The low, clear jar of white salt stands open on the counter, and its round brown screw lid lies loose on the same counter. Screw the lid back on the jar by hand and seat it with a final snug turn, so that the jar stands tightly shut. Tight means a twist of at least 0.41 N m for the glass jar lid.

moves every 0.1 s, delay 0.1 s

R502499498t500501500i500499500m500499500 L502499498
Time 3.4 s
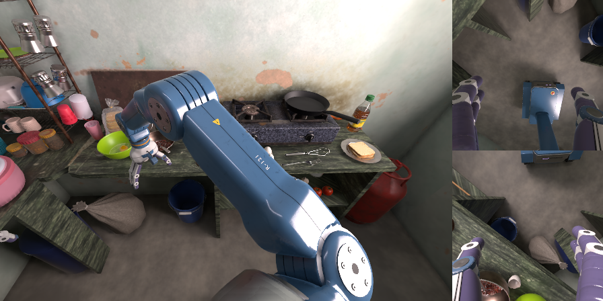C542 R431638369501600501433501426126t500425646i512574647m488574647e487537319 L354620285499600499566501575126t500575645i512426647m488426647e415529232

R504498503t500512500i500488500m500488500 L501498499
R510500508
R520501517t500510499i500490499m500490499
R531501527500499500500t500507499i500490499m500490499
R539503535t500506500i500489500m500489500
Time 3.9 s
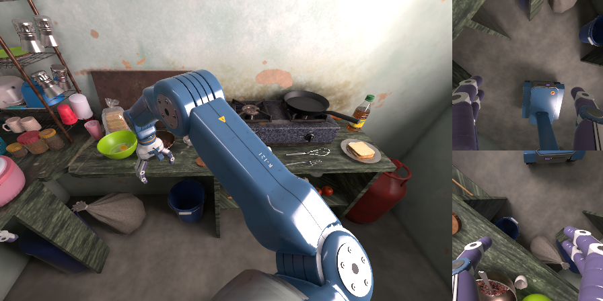C542 R436638376501600501433501426105t500438646i512560647m488560647e490537322 L354620286499600499566501575126t500575645i512426647m488426647e415529232

R543505539t500506500i500489500m500489500
R546508541500499500500t500506500i500495500m500495500
R546512541t500507500i500496500m500496500
R544515538501499500500t500500501i500496500m500496500
R543518534t500512501i500486500m500486500
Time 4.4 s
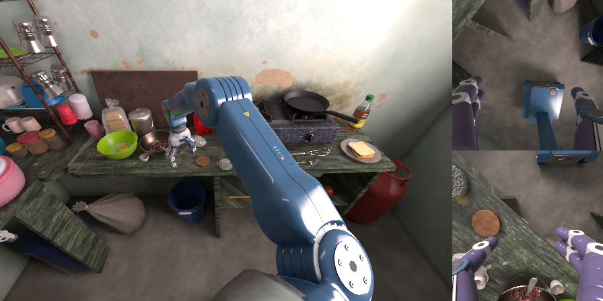C542 R458643398500600499434499424084t500447646i512549647m488549647e503544336 L354620286499600499566501575126t500575645i512426647m488426647e415529232

R538519527500500499500t500503500i500499500m500499500
R533519521t500508499i500497500m500497500
R525515514500500499500t500498499i500507500m500507500
R517510507i500505500m500505500
R511505499
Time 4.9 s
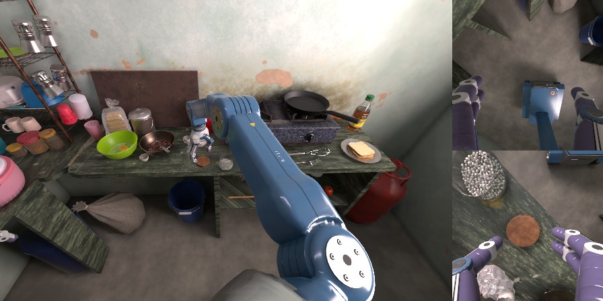C542 R473653412500600498435499424075t500453646i512545647m488545647e510558344 L354620286499600499566501575126t500575645i512426647m488426647e415529232

R508502494500500500500
hold
hold
hold
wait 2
R507501489
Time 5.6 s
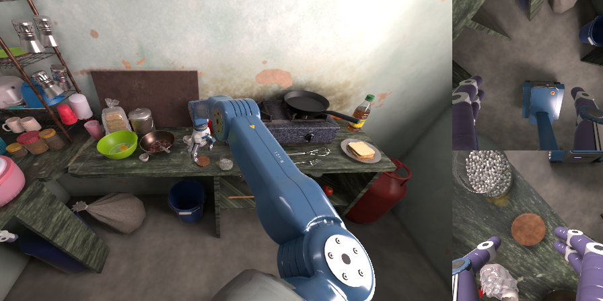C542 R473653414499600500436499424079t500451646i512548647m488548647e510561345 L354620286499600499566501575126t500575645i512426647m488426647e415529232

hold
hold
R507503490
R507507489
R507513489
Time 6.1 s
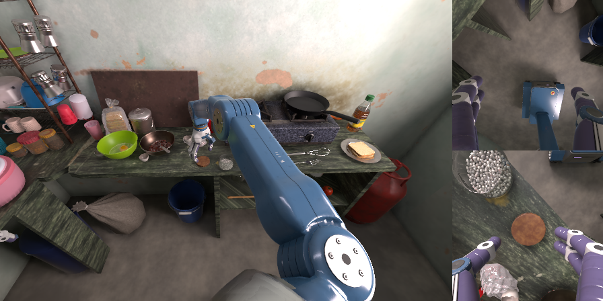C542 R473653414499600500436499424079t500451646i512548647m488548647e511560345 L354620286499600499566501575126t500575645i512426647m488426647e415529232

R507518488
R507522488
R506520489
R506517489
R507511489
